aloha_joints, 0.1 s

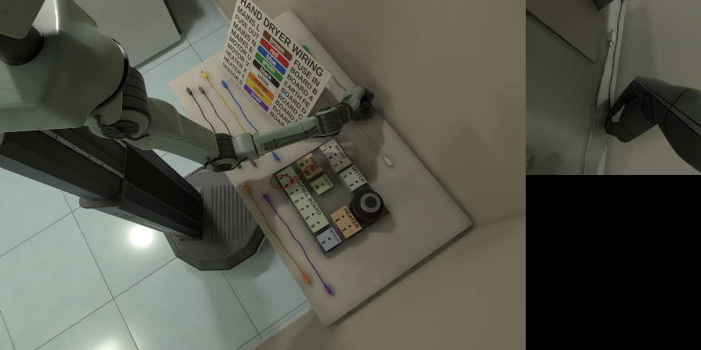R joints -14 12 83 31 -47 -98, 692 221 896, 71 -6 -70, 9 100 0, 4, tips 20 40 147, 21 73 148, 8 52 87, -14 49 77. Torso joints 750. Base. Camera 396 -329 2045, -7 28 -96, 100 -3 -8
[-0.243, 0.210, 1.457, 0.547, -0.824, -1.710, 0.03, 0.020, 0.040, 0.147, 0.021, 0.073, 0.148, 0.008, 0.052, 0.087, -0.014, 0.049, 0.077, 0.750, 0.000, 0.000, 0.000]

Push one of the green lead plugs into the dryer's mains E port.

[-0.243, 0.223, 1.440, 0.546, -0.822, -1.712, 0.00, 0.023, 0.067, 0.137, 0.026, 0.046, 0.137, 0.008, 0.052, 0.083, -0.014, 0.049, 0.074, 0.750, 0.000, 0.000, 0.000]
